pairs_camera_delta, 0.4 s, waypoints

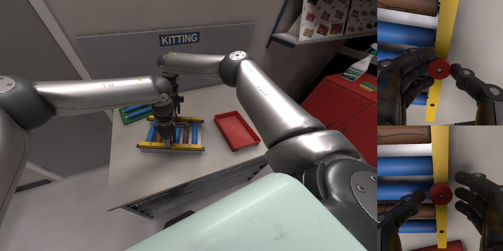R -83 -63 753, 0 66 75, 0 -75 66, 40, tips 0 -30 145, 23 28 146, 0 28 147, -23 28 146. L -95 84 623, 0 66 75, 1 75 -66, 26, tips 0 21 145, 23 -14 145, 0 -22 147, -23 -15 146. Base. Head -23 49. Camera 1479, 0 -66 -75

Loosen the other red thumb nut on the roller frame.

R: position x=+0 y=-1 z=+1 rotation rx=+0.3 ry=-3.7 rz=-4.3 grip=-17 thumb thumb_x=+0 thumb_y=+10 thumb_z=+0 index index_x=+0 index_y=-8 index_z=+0 middle middle_x=+0 middle_y=-9 middle_z=+0 ring ring_x=+0 ring_y=-8 ring_z=+0 | L: position x=-1 y=+0 z=+1 rotation rx=+0.3 ry=+4.0 rz=+4.5 grip=+4 thumb thumb_x=+0 thumb_y=+2 thumb_z=+0 index index_x=+0 index_y=-2 index_z=+0 middle middle_x=+0 middle_y=-2 middle_z=+0 ring ring_x=+0 ring_y=-2 ring_z=+0 | base forward=+0 left=+0 turn_left=+0.0
